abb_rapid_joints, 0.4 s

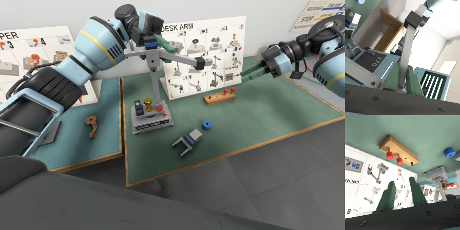R joints 115 32 -61 55 -69 88 -65, 672 -190 133, 1 71 -71, -100 2 0, 30. L joints 113 25 -57 61 152 -102 38, 529 87 256, -63 -76 -15, 17 -32 93, 16. Torso joints 306. Base. Head 11 52. Camera 219 14 398, 61 12 -79, 19 -98 0
T_ROB_R: MoveAbsJ [115.0,31.6,-60.6,54.6,-69.1,87.9,-65.3], vmax, fine, tool0;
T_ROB_R: g_MoveTo 29.7;
T_ROB_L: MoveAbsJ [113.0,24.7,-57.2,61.3,151.8,-101.9,37.7], vmax, fine, tool0;
T_ROB_L: g_MoveTo 15.5;
Set_torso [306.2];
Set_base [0.0,0.0,0.0];
Set_head [11.1,51.8];

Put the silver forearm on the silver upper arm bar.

T_ROB_L: MoveAbsJ [111.9,24.9,-57.2,61.9,151.3,-101.7,37.0], vmax, fine, tool0;
T_ROB_L: g_MoveTo 0.5;
Set_head [11.0,51.8];
